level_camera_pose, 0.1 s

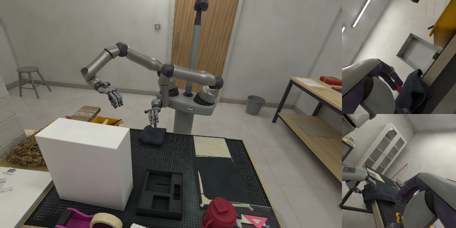R -303 534 984, 46 83 -33, 67 -56 -49, 52, tips 17 17 137, 26 86 138, 5 86 138, -15 86 134. L -65 638 944, 20 51 -83, 21 81 55, 51, tips 16 -18 137, 26 -85 138, 5 -85 138, -15 -86 134. Camera 654, 4 50 86, 100 -7 0
R424634496546583467567444451052t500500500i500500500m500500500r500500500 L484659486520551417521581555051t500500500i500500500m500500500r500500500

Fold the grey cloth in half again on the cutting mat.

Rt500500499 L484660485520551417521581555077t500515500i501486500m500486500r499486500
